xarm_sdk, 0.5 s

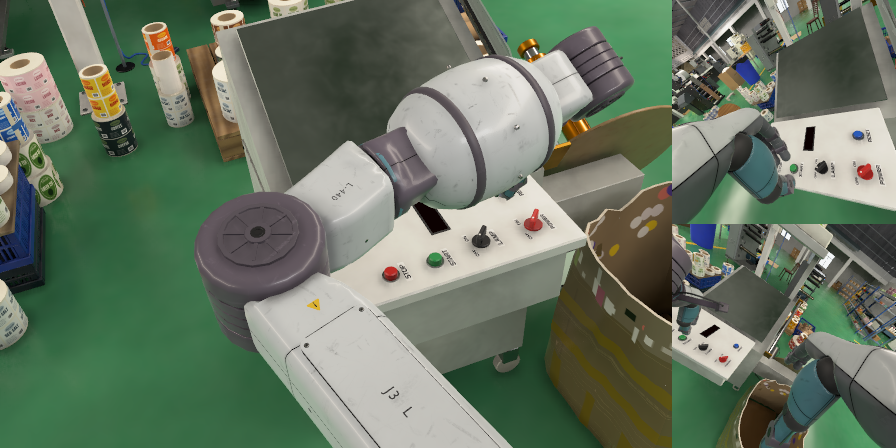R 676 -313 1106, 0 0 -100, 100 0 0, 119, tips 21 -14 152, 30 130 154, 6 130 155. L 797 -5 941, 0 1 -100, -83 -55 0, 24, tips 22 -34 152, 30 -78 154, 6 -80 154. Camera 108 396 1581, 73 -17 -66, -31 -94 -11
right.set_servo_cartesian([676.4, -313.2, 1106.1, 180.0, 0.1, 90.0])
right.set_gripper_position(850)
right.move_thumb(21.3, -13.5, 151.9)
right.move_index(30.0, 129.6, 153.6)
right.move_middle(5.7, 130.2, 154.5)
left.set_servo_cartesian([796.5, -4.7, 941.4, -179.9, 0.4, -56.4])
left.set_gripper_position(173)
left.move_thumb(21.6, -34.4, 152.4)
left.move_index(29.6, -77.9, 154.0)
left.move_middle(6.0, -80.0, 154.1)

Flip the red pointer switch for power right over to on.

right.set_servo_cartesian([677.4, -312.9, 1106.3, 180.0, 0.0, 90.0])
left.set_servo_cartesian([845.2, -97.7, 871.7, -179.7, -0.2, -46.0])
left.set_gripper_position(159)
left.move_thumb(21.2, -35.5, 153.5)
left.move_index(29.6, -79.7, 154.9)
left.move_middle(5.8, -80.2, 154.8)
